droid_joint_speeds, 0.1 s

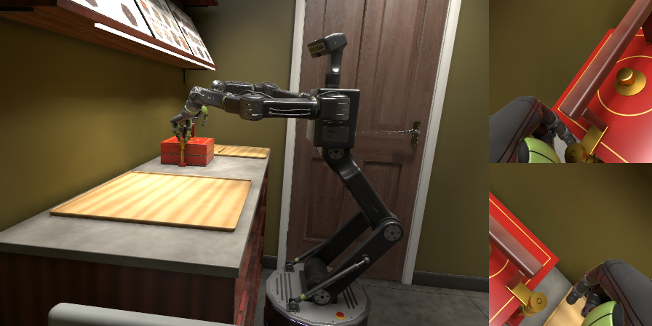R joints 103 36 -100 68 86 -58 25, 667 -216 1033, 0 0 -100, 98 19 0, 22, tips 15 21 124, 16 73 125, 6 43 74, -10 40 66, -21 39 59. L joints 88 17 -81 59 73 -61 19, 674 61 990, 0 0 -100, -91 41 0, 10, tips 16 -30 124, 15 -65 125, 7 -45 62, -10 -43 56, -22 -42 51. Torso joints 401. Base. Camera 289 1425 1196, 7 -97 -22, -100 -8 4

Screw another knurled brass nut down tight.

[0.00, -0.01, 0.00, -0.01, 0.00, 0.00, 0.00, 0.77, 0.000, 0.000, 0.000, 0.000, 0.000, 0.000, 0.000, 0.000, 0.000, 0.000, 0.000, 0.000, 0.000, 0.000, 0.000, 0.00, 0.00, 0.00, -0.01, 0.00, 0.00, -0.01, 1.00, 0.000, 0.000, 0.000, 0.000, 0.000, 0.000, 0.000, 0.000, 0.000, 0.000, 0.000, 0.000, 0.000, 0.000, 0.000, 0.000, 0.000, 0.000, 0.00]
